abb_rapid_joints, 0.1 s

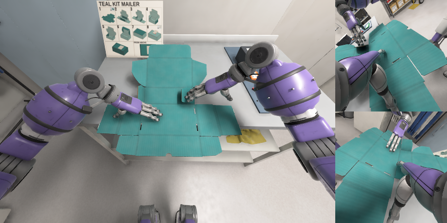R joints 68 37 -26 98 74 -96 -47, 496 -184 859, -2 -12 -99, 15 98 -12, 96, tips -5 -26 113, 27 143 97, 2 153 103, -18 144 97. L joints 61 41 -34 108 76 -86 -46, 441 141 814, 0 9 -100, -3 100 9, 96, tips 4 31 111, 27 -145 95, 2 -159 95, -17 -147 95. Torso joints 382. Base. Head 0 54. Camera 172 0 1251, 58 0 -81, 0 -100 0
T_ROB_R: MoveAbsJ [67.7,37.1,-25.5,97.8,74.1,-96.0,-46.6], vmax, fine, tool0;
T_ROB_R: g_MoveTo 96.0;
T_ROB_R: Set_thumb [-5.2,-26.4,112.7];
T_ROB_R: Set_index [26.5,143.0,96.9];
T_ROB_R: Set_middle [1.5,152.9,103.0];
T_ROB_R: Set_ring [-18.5,144.1,97.4];
T_ROB_L: MoveAbsJ [60.9,41.3,-33.9,107.9,75.9,-85.8,-46.2], vmax, fine, tool0;
T_ROB_L: g_MoveTo 96.0;
T_ROB_L: Set_thumb [4.1,31.2,111.5];
T_ROB_L: Set_index [27.4,-145.0,94.8];
T_ROB_L: Set_middle [1.6,-158.9,94.9];
T_ROB_L: Set_ring [-17.4,-146.9,95.0];
Set_torso [382.2];
Set_base [0.0,0.0,0.0];
Set_head [0.0,54.5];

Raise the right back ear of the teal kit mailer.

T_ROB_R: MoveAbsJ [67.9,37.0,-25.7,97.5,74.0,-96.0,-46.5], vmax, fine, tool0;
T_ROB_R: Set_thumb [-5.9,-27.6,111.8];
T_ROB_R: Set_index [26.3,142.9,97.4];
T_ROB_R: Set_middle [0.1,157.8,96.1];
T_ROB_R: Set_ring [-18.0,144.7,97.0];
T_ROB_L: MoveAbsJ [61.1,41.0,-34.6,106.8,75.1,-86.1,-46.4], vmax, fine, tool0;
T_ROB_L: Set_thumb [-14.8,24.2,109.9];
T_ROB_L: Set_index [25.8,-140.5,100.2];
T_ROB_L: Set_middle [7.8,-152.5,102.3];
T_ROB_L: Set_ring [-17.4,-143.4,99.4];
Set_base [-0.1,-0.1,0.0];
Set_head [0.2,54.4];
